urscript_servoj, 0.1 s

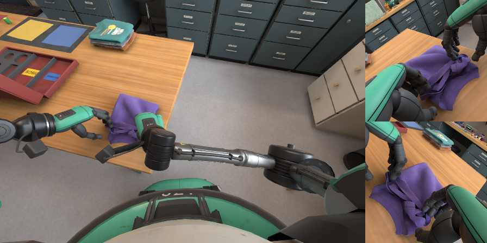R joints 34 17 -75 126 -7 -87 71, 326 110 35, 6 23 -97, 97 21 11, 32, tips 15 23 124, 21 70 125, 4 70 125, -13 71 122, -28 72 109. L joints 39 102 -66 133 103 -14 -21, 344 242 42, -3 -25 -97, -80 58 -13, 32, tips 15 -23 124, 21 -70 125, 4 -70 125, -12 -71 122, -27 -73 109. Torso joints 227. Base. Head -4 54. Camera 132 -5 478, 46 -4 -88, -7 -100 1
servoj([0.5872, 0.3020, -1.3074, 2.1926, -0.1162, -1.5270, 1.2402]) # right
rq_move(171) # right
set_thumb([0.015, 0.023, 0.124]) # right
set_index([0.021, 0.070, 0.125]) # right
set_middle([0.004, 0.070, 0.125]) # right
set_ring([-0.013, 0.071, 0.122]) # right
set_little([-0.028, 0.072, 0.109]) # right
servoj([0.6758, 1.7744, -1.1569, 2.3233, 1.8049, -0.2522, -0.3630]) # left
rq_move(171) # left
set_thumb([0.015, -0.023, 0.124]) # left
set_index([0.021, -0.070, 0.125]) # left
set_middle([0.004, -0.070, 0.125]) # left
set_ring([-0.012, -0.071, 0.122]) # left
set_little([-0.027, -0.073, 0.109]) # left
set_torso([0.227])
set_base([0.000, 0.000, 0.0000])
set_head([-0.0686, 0.9420])

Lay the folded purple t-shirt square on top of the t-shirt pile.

servoj([0.5915, 0.2922, -1.3189, 2.2033, -0.0968, -1.5548, 1.2558]) # right
rq_move(170) # right
servoj([0.6791, 1.7856, -1.1528, 2.3295, 1.8216, -0.2788, -0.3589]) # left
rq_move(169) # left
set_index([0.021, -0.071, 0.125]) # left
set_base([0.000, 0.000, 0.0001])
set_head([-0.0672, 0.9419])
